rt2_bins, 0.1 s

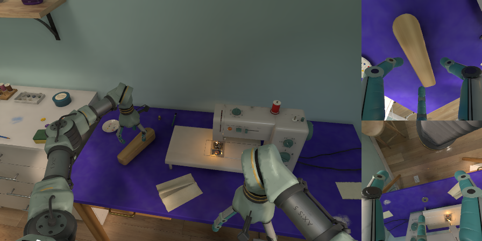R 452 23 1035, 0 0 -100, 0 100 0, 142, tips 0 -82 147, 71 41 147, -71 41 147. L 413 673 841, 0 -1 -100, 52 -85 1, 87, tips 0 52 147, 44 -26 147, -45 -26 148. Camera 172 -145 1675, 38 63 -68, 83 -56 -5

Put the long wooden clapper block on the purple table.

0 128 128 128 128 128 128 0 128 128 128 128 128 128 128 128 128 131 132 123 128 128 121 32 128 129 128 129 127 128 127 127 128
